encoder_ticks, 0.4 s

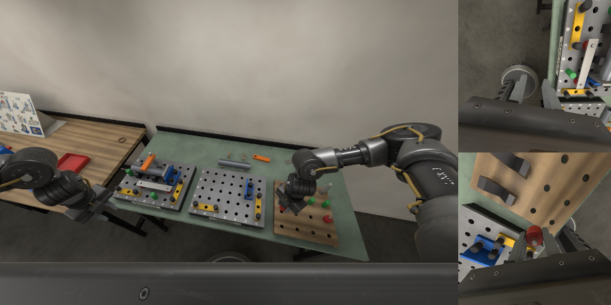R joints 77 35 -116 121 -66 -26 49, 363 -239 141, 0 0 -100, -83 -56 0, 31. L joints 88 78 -112 130 -71 -16 25, 309 449 227, 0 0 -100, 91 -42 0, 32. Torso joints 942. Base. Head 0 51. Camera 126 0 812, 63 0 -78, 0 -100 0
2919,2446,731,3421,1297,1750,2602,31,3046,2936,771,3530,1241,1866,2330,32,942,0,0,2048,2049,2629

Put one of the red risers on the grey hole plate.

2919,2236,769,3307,1254,1806,2717,18,3046,2937,771,3531,1240,1867,2330,32,941,0,0,2048,2049,2629
